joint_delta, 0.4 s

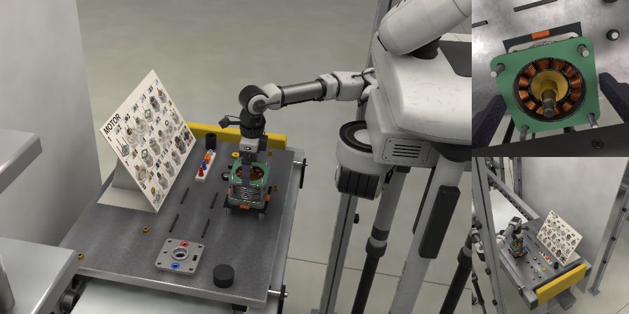R joints 105 99 -82 134 -78 89 34, 511 -207 138, 0 0 -100, -10 -100 0, 110. Torso joints 684. Base. Camera 451 971 965, 7 -83 -56, -99 -11 3

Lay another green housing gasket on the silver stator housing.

R487526551487553521509500 B500500500
